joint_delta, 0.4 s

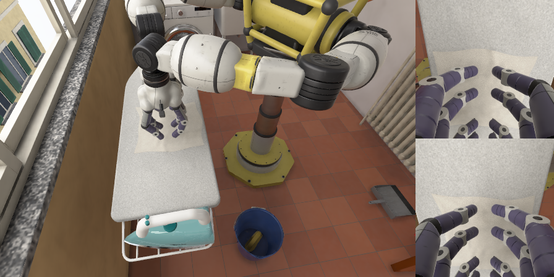R joints 103 23 -96 91 102 -89 -85, 706 -104 940, 0 0 -100, -89 46 0, 31, tips 29 -29 235, 29 28 235, -29 28 235, -29 -28 235. L joints 102 12 -96 73 -78 90 32, 784 41 939, 0 0 -100, 88 -47 0, 30, tips 29 28 234, 29 -28 235, -29 -28 234, -29 28 235. Torso joints 554. Camera 1046 645 1632, -40 -51 -76, -79 62 0

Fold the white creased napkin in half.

R486499487501487519500501t500500500i500500500m500500500r500500500 L484502493505487481502501t500500500i500500500m500500500r500500500
